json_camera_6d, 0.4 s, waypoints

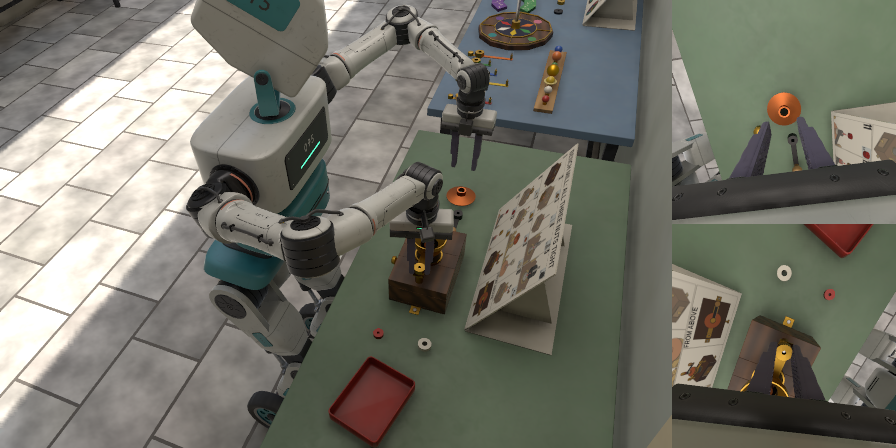R 190 98 1244, 8 70 71, -99 -4 16, 23. L 349 -166 1490, 8 71 70, 92 21 -32, 43. Base. Camera 1093, -8 -70 -71
{"right": {"position": [0.190, 0.098, 1.244], "rotation": [-0.141, 0.710, -0.690, -0.987, -0.042, 0.158], "gripper": 0.023}, "left": {"position": [0.349, -0.166, 1.490], "rotation": [0.378, -0.676, 0.632, 0.922, 0.214, -0.322], "gripper": 0.043}, "base": [0.000, 0.000, 0.000]}

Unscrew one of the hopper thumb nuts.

{"right": {"position": [0.190, 0.098, 1.244], "rotation": [0.719, 0.447, -0.532, -0.690, 0.552, -0.469], "gripper": 0.013}, "left": {"position": [0.350, -0.166, 1.489], "rotation": [0.378, -0.676, 0.633, 0.922, 0.215, -0.322], "gripper": 0.043}, "base": [0.000, 0.000, 0.000]}
